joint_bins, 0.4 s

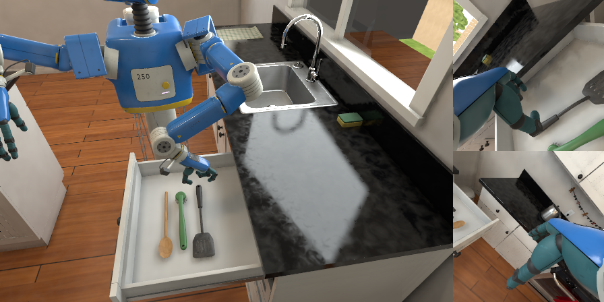R joints 26 111 -6 117 98 -66 34, 489 -367 1217, 0 0 -100, 100 0 0, 96, tips 15 -12 123, 21 106 124, 4 106 125. L joints 87 34 -96 99 81 -103 168, 499 96 929, 0 0 -100, -10 -100 0, 34, tips 15 -13 110, 15 -81 112, 7 -43 74. Torso joints 653. Base. Camera 1181 10 1681, -72 20 -66, 26 96 0

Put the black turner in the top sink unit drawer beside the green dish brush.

123 127 134 128 127 127 129 255 128 128 128 128 128 128 128 128 128 144 132 121 130 141 133 124 104 128 129 130 128 128 129 128 128 128 129 128 128 128
